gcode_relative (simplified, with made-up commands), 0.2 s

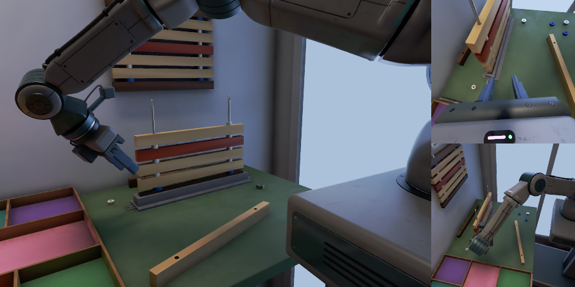R 535 359 133, 26 -62 -74, -92 -39 1, 38. Base. Camera -103 461 315, 87 -45 -21, -46 -89 -1

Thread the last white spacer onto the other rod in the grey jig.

G91 G1 X27.9 Y16.2 Z-17.7 A0.0 B-0.2 C15.6 S37.9
